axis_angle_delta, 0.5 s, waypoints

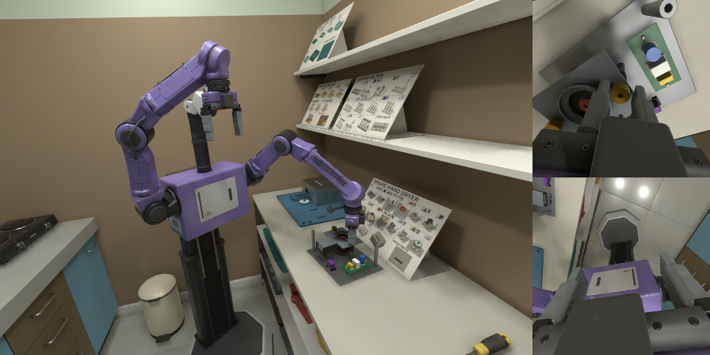R 351 -74 598, 0 0 -100, 0 -100 0, 94. L 563 341 110, 0 0 -100, 39 -92 0, 30. Base. Camera 975 -497 682, -70 65 -30, 70 71 -8

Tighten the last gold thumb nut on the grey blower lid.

right position: -0.1 0.0 0.0; rotation: -0.47 -0.79 -0.40 0.1
left rotation: 0.00 0.00 1.00 72.6
base: 0.0 0.0 0.0
